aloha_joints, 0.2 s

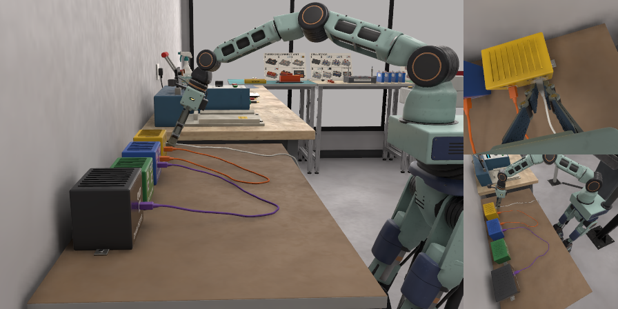R joints 41 67 31 54 -22 42 -19, 738 -305 927, 42 0 -91, 1 -100 0, 16. Torso joints 405. Base. Camera 607 1280 1244, -4 -97 -23, -100 4 0
[0.713, 1.162, 0.542, 0.946, -0.391, 0.733, -0.335, 0.11, 0.405, 0.000, 0.000, 0.000]

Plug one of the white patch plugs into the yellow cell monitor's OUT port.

[0.716, 1.157, 0.543, 0.953, -0.391, 0.730, -0.334, 0.00, 0.405, 0.000, 0.000, 0.000]
